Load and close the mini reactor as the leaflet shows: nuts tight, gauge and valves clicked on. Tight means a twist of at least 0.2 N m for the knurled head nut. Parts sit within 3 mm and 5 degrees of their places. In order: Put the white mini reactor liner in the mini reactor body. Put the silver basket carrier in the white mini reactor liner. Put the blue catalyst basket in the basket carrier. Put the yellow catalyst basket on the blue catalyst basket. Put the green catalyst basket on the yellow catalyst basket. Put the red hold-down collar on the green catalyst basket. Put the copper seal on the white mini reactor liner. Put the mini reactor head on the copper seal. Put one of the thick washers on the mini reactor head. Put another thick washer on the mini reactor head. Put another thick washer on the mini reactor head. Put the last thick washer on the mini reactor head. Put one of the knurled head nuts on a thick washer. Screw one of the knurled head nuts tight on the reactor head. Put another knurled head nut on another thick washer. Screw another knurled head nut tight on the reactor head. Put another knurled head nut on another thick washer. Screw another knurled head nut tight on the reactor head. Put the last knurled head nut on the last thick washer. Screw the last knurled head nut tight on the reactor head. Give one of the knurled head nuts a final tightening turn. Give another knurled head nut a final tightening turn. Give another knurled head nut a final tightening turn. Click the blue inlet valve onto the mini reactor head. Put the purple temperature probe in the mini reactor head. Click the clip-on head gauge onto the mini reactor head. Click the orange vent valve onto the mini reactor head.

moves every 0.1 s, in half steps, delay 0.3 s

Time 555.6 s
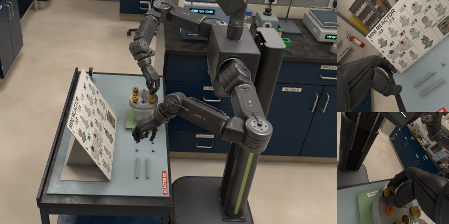C536 R501749639500600500567500426022t513516605i521551607m505552606r492534555l482533550e506685723 L497740538500600500600500505033t512483604i520438606m505438605r492466555l482467550e588702507

Rt501517496i498489497m500493496
R500500504500532500500t501514497i498490497m500494497r500500498e509484513
R498500504500574500500t501513497r500500498l501500498
R498500504500610502500t502514497r500500498e537430540
R498500504500626502500t504516496i497489496m499492496r500500498l500500498e538390514
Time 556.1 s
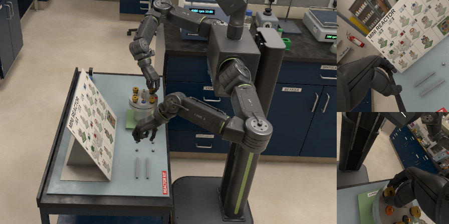C536 R501749639500600500567500426019t512519604i521550606m505551605r492534554l482533548e506686723 L497740538500600500600500505033t512483604i520438606m505438605r492466555l482467550e588702507

R500500504498618500500t504517496i497487496m499490496r499500498l500500498e534348464
R500498504496594500500i497487495r499500498e531346432
R505498506496570498500t504517496m500491496r500500498l500500498
R507498507496556498500r500501498
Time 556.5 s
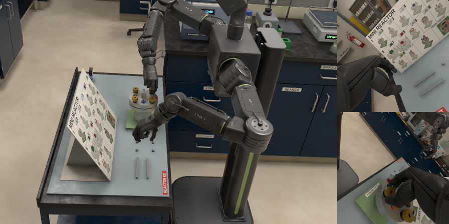C536 R500749639499600502517503401019t511520604i521551606m505551605r492534551l483533546e510677727 L497740538500600500600500505033t512483604i520438606m505438605r492466555l482467550e588702507

R505500508498552498500
R505500508498554500500
R505500508498576500500t507517496r500501499l500501499e486576534
R503500506498604502500
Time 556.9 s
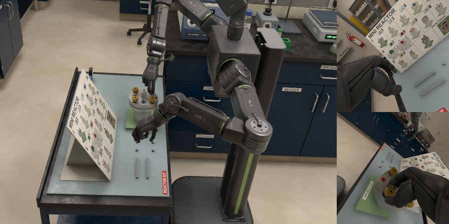C536 R500749639500600501477501403019t510519604i521550606m505551605r492534549l482533544e514659720 L497740538500600500600500505033t512483604i520438606m505438605r492466555l482467550e588702506

R502498504498628502500e458562468
R502498504496640502500t507515496i496485495m499488495r500501499l500501500e449524421
R504498504496644502500e452472368
R504500504498644502500e467424327
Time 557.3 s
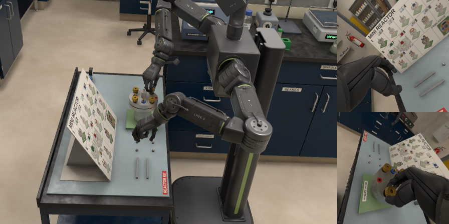C536 R500749640501600502438502421018t511521604i521552606m505553605r492535548l482534543e512670726 L497740538500600500600500505033t512483604i520438606m505438605r492466555l482467550e588702507

R506500503500644502500e493398304
R506500503502644504500e520392299
R506500503504644504500t503515496i498483494m501491496e543402308
R506498503502646504500
